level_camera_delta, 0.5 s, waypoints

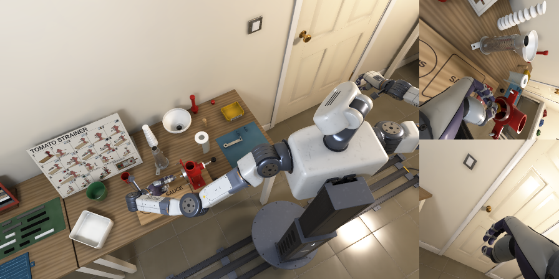R 678 1145 956, -14 93 35, -34 -38 86, 8, tips 15 35 125, 23 59 125, 6 59 125, -10 40 66, -22 39 60. L -289 1303 545, 90 2 43, 24 -86 -46, 11, tips 15 -33 124, 23 -59 125, 6 -61 125, -11 -43 56, -22 -42 51. Base. Camera 2270, -6 86 51, 100 7 0

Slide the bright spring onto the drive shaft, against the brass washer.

R501500500500500500501t500500500i501500500m500500500r500500500l500500500 L507512496499498497489t502493498i500503499m500504498r500500500l501501501 B500500500
